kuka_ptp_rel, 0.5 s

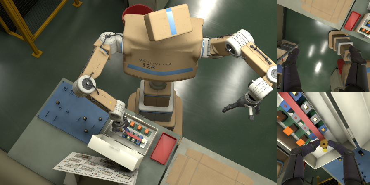R joints 100 21 -126 102 -56 3 -128, 373 -205 111, 0 0 -100, 45 -89 0, 16, tips 0 -16 145, 0 17 146. L joints 155 3 142 69 85 77 -41, 379 375 517, 0 0 -100, 0 -100 0, 126, tips 0 75 146, 0 -74 147. Torso joints 649. Base. Camera 882 -37 1718, -43 -5 -90, -8 100 -1

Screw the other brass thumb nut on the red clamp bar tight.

R: PTP_REL {A1 -4.69, A2 2.29, A3 7.67, A4 -0.91, A5 -6.93, A6 -3.07, A7 55.18}
R: GRIP(1.8)
L: PTP_REL {A1 -0.14, A2 -0.45, A3 -0.86, A4 0.31, A5 0.32, A6 -0.74, A7 -0.35}
SET_torso({t1 1.1})
